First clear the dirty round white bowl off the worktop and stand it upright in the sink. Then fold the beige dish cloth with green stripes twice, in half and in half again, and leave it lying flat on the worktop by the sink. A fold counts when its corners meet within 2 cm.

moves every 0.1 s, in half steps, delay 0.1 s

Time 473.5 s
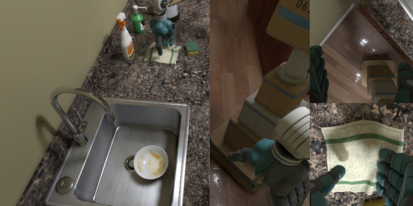C551 R495683510500600500526500597072t500450681i543548684m514548684r486548684l457548684e569609550 L563654299500600500442500581156t500597680i543407683m514407683r486407683l457407683e633614336

R504506501i500501500m500501500r500501500l500501500
R504506501t500498500i500502500m500502500r500502500l500502500
R503506500t500498500
R503506500
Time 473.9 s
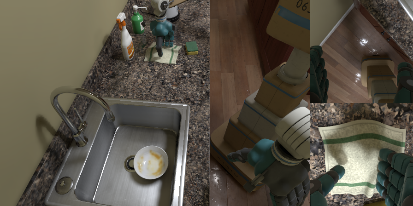C551 R496685511500600500526500597075t500449681i543549684m514549684r486549684l457549684e570611550 L563654299500600500442500581156t500597680i543407683m514407683r486407683l457407683e633614336

R503506503
R503504503
R504504501
R504504498
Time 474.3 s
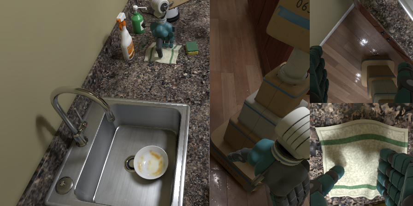C551 R496687511500600500526500597076t500448681i543549684m514549684r486549684l457549684e570612549 L563654299500600500442500581156t500597680i543407683m514407683r486407683l457407683e633614336

R504504498
R503504500
R503506500
R503496500
